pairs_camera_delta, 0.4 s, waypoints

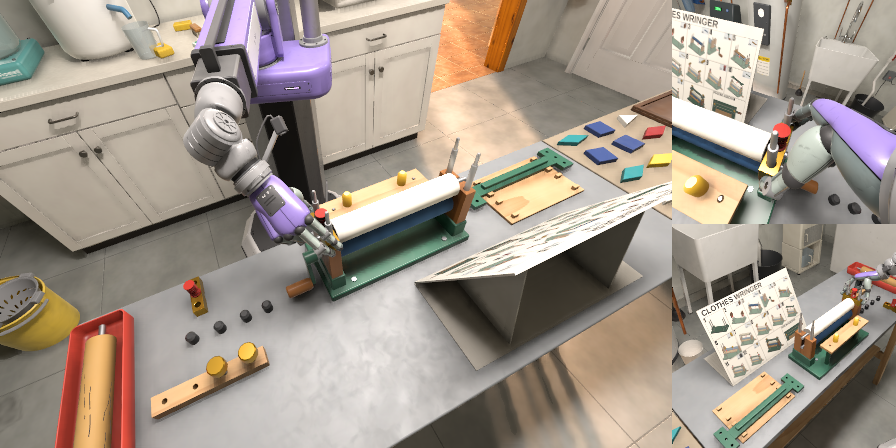R -26 10 544, 50 38 78, 43 67 -61, 84, tips 15 -2 122, 24 97 121, 6 96 123, -8 28 64, -17 31 57. Base. Camera 586, -7 -65 -76

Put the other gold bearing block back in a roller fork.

position x=+0 y=+0 z=+0 rotation rx=+0.0 ry=+0.7 rz=+0.7 grip=+9 thumb thumb_x=+0 thumb_y=-9 thumb_z=+0 index index_x=+0 index_y=+7 index_z=-2 middle middle_x=+0 middle_y=+9 middle_z=+0 ring ring_x=-1 ring_y=+1 ring_z=+6 little little_x=-1 little_y=+0 little_z=+9 | base forward=+0 left=-1 turn_left=+0.0
